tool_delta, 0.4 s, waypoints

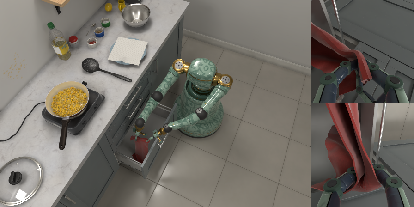R -187 1668 771, -21 95 -24, -35 -30 -89, 0, tips 0 -2 97, 0 7 99. L -110 1659 749, -83 40 -38, -22 -87 -44, 0, tips 0 3 97, 0 -6 97. Camera 2193, -3 84 54, 100 3 0

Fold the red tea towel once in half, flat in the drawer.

R499500500500499500500t500521485i500468475 L501501499500500500501t500482488i500525483
